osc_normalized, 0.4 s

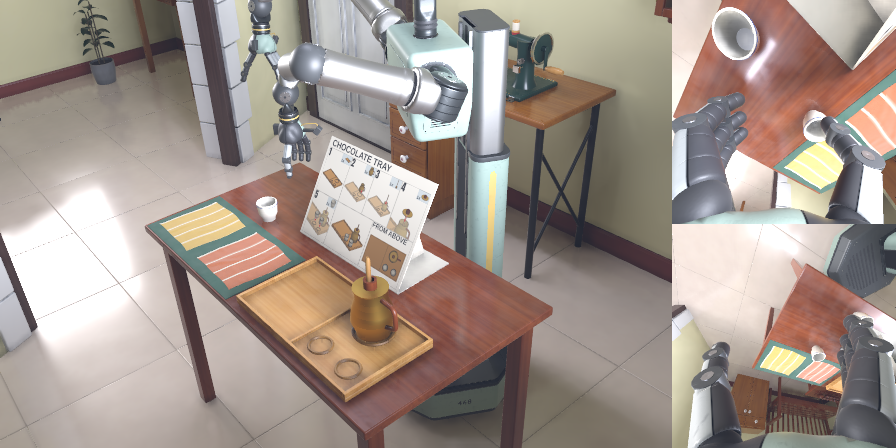R 511 -369 1079, 9 15 -98, -86 50 0, 126, tips 0 -75 145, 23 74 147, 0 74 147, -23 74 147. L 453 -49 913, -1 -1 -100, 43 90 -1, 88, tips 0 53 145, 23 -52 146, 0 -52 147, -23 -52 146. Base. Camera 526 1853 1883, -8 -84 -53, -99 14 -8

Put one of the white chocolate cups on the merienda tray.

[-0.002, 0.000, 0.001, 0.000, 0.000, 0.000, -1.00, 0.000, 0.000, 0.000, 0.000, 0.000, 0.000, 0.000, 0.000, 0.000, 0.000, 0.000, 0.000, -0.433, -0.186, -0.239, -0.004, 0.001, -0.061, -0.40, 0.000, 0.000, 0.000, 0.000, 0.000, 0.000, 0.000, 0.000, 0.000, 0.000, 0.000, 0.000, 0.000, 0.000, 0.000]
